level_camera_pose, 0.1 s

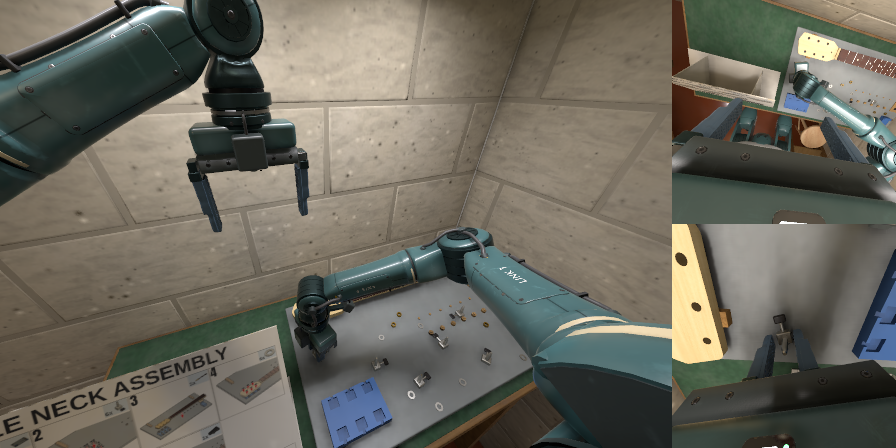R -50 572 311, -1 100 0, 61 1 -79, 27. L -107 159 283, 0 100 0, 93 0 37, 110. Base. Head -22 32. Camera 607, 0 53 85, 100 0 0
R488643328499600500561501421027 L473540321500600500593500537110 B500500500 E500500

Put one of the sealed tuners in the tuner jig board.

R488643328499600500562501422027
